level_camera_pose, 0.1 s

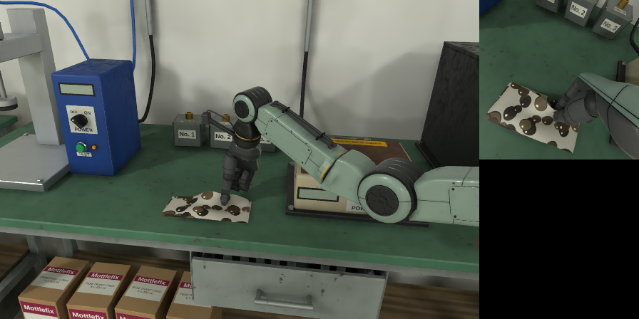R -31 501 828, -30 86 -41, 18 47 86, 0, tips 16 49 150, 22 63 151, 8 54 76, -14 52 68. Camera 1385, 1 43 90, 100 -1 0
R492625457470586459518547586000t500500500i500500500m500500500r500500500

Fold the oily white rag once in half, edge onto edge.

Rt505514496i502489496m500500501
